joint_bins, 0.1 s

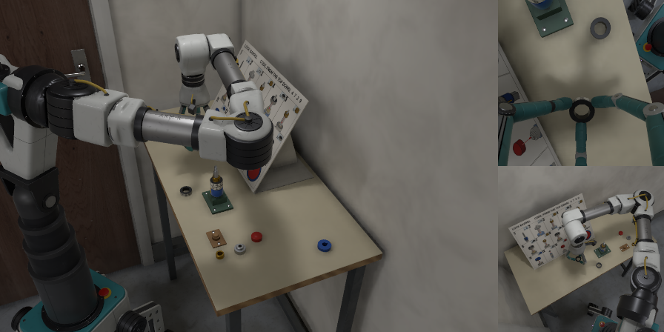R joints 82 77 -71 127 -88 97 137, 366 -285 82, 1 0 -100, -4 100 0, 29, tips 0 -19 199, 19 11 199, -18 11 199. Torso joints 305. Base. Camera -524 -985 875, 68 40 -61, 51 -86 0

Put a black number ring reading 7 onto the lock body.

129 137 131 129 133 130 131 20 128 128 128 128 128 128 128 128 128 128 128 128 128
